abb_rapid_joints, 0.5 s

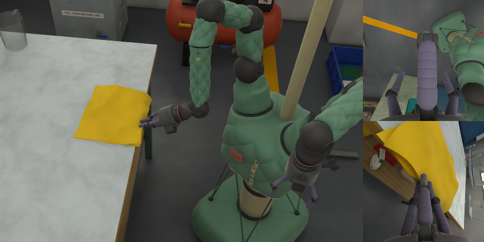R joints 3 -9 59 117 -129 67 66, 434 -327 828, 61 -62 -49, 35 -35 87, 14. L joints 3 -2 -9 119 -21 72 4, 369 303 1045, 0 0 -100, 0 -100 0, 102. Torso joints 95. Camera 1048 569 2027, -46 -50 -73, -77 64 4
T_ROB_R: MoveAbsJ [3.3,-8.8,59.3,116.6,-129.2,67.1,65.5], vmax, fine, tool0;
T_ROB_R: g_MoveTo 14.2;
T_ROB_L: MoveAbsJ [2.7,-1.5,-9.3,118.6,-21.1,72.4,3.8], vmax, fine, tool0;
T_ROB_L: g_MoveTo 102.0;
Set_torso [95.3];

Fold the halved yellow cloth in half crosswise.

T_ROB_R: MoveAbsJ [3.5,-8.6,59.4,116.5,-129.3,67.2,65.6], vmax, fine, tool0;
T_ROB_R: g_MoveTo 3.7;
